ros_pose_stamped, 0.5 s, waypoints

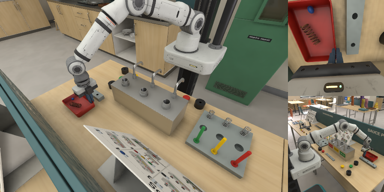R 703 -238 32, 0 0 -100, -100 0 0, 2. Base. Camera 903 322 556, -55 -46 -70, -63 78 -2
pose: {position: {x: 0.7033, y: -0.2376, z: 0.0323}, orientation: {x: -0.706, y: 0.708, z: 0.001, w: 0.001}}
gripper: {position: 0.0020}
base: {forward: 0.0000, left: 0.0000, turn_left: 0.000}

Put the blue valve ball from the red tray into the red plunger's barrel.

pose: {position: {x: 0.6952, y: -0.2134, z: 0.0334}, orientation: {x: -0.706, y: 0.708, z: 0.002, w: 0.000}}
gripper: {position: 0.0004}
base: {forward: -0.0001, left: 0.0000, turn_left: 0.000}
